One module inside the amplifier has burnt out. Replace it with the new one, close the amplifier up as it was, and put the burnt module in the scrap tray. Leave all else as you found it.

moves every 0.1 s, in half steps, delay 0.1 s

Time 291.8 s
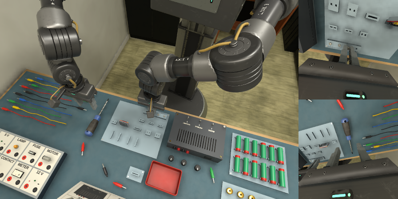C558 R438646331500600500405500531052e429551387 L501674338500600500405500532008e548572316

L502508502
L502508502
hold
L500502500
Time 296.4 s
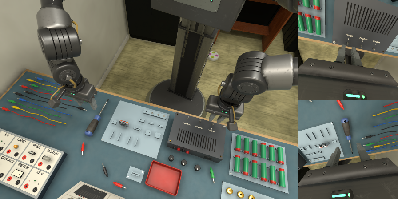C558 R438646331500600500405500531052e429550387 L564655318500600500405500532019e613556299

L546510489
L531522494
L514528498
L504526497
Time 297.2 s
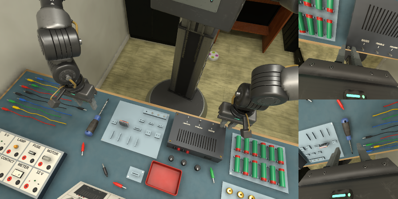C558 R438646331500600500405500531052e429550387 L574661315500600500405500532019e624560301

hold
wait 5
L502504500
L502508500e496498500
L500510502
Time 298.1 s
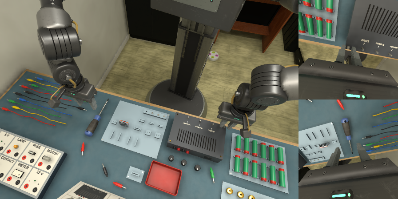C558 R438646331500600500405500531052e429550387 L574661315500600500405500532019e624560301

L498510502
hold
hold
hold
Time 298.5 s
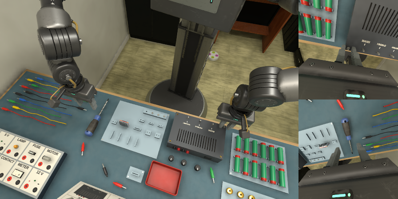C558 R438646331500600500405500531052e429551387 L574663315500600500405500532019e623561301

L500500500500500500496
hold
hold
L500500502500500500496
hold
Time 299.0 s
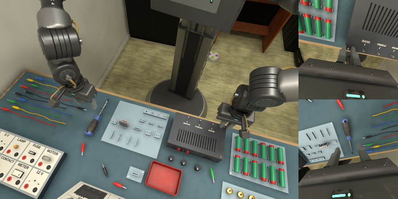C558 R438646331500600500405500531052e429551387 L574663315500600500405500532011e623561301

L502500500500500500497
hold
L500500500
hold
L500500500500500500497
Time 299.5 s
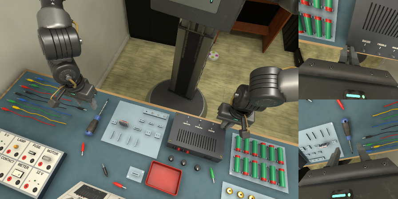C558 R438646331500600500405500531052e429551387 L574663316500600500405500532008e623561301

hold
hold
L500490500
L498478502
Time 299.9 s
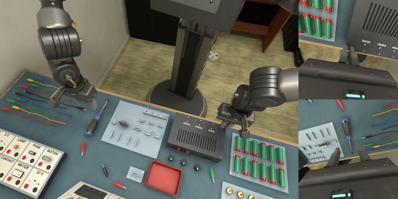C558 R438646331500600500405500531052e429551387 L574663316500600500405500532008e623561301

L494464501
L487460505
L475468509
L462486514
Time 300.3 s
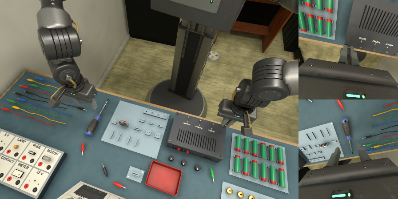C558 R438646331500600500405500531052e429551387 L572656316500600500405500532008e623557301

L452496514
L446502516
L444500517
L441500519
